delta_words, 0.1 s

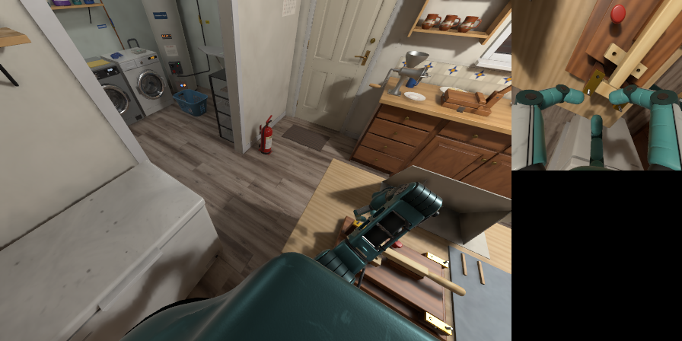R 404 566 269, 0 100 0, -54 0 -84, 40, tips 0 -29 136, 25 14 136, -24 14 136. Base. Head -56 48. Camera 749, 0 74 67, 100 0 0

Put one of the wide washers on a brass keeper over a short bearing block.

R right 0i500500500m500500500 B489500500
